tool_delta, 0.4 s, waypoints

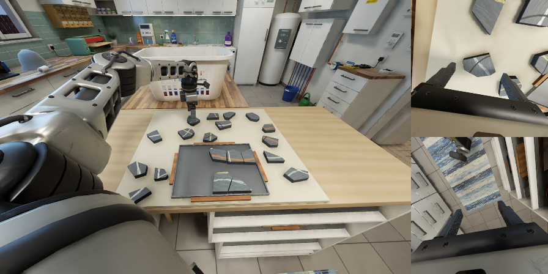R 422 298 -98, 0 100 0, 15 0 99, 80. L -70 353 597, 0 100 0, 25 0 -97, 103. Base. Head 38 40. Camera 410, 0 64 77, 100 0 0

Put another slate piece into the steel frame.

R500500500 L500500514 B500500500 E500500
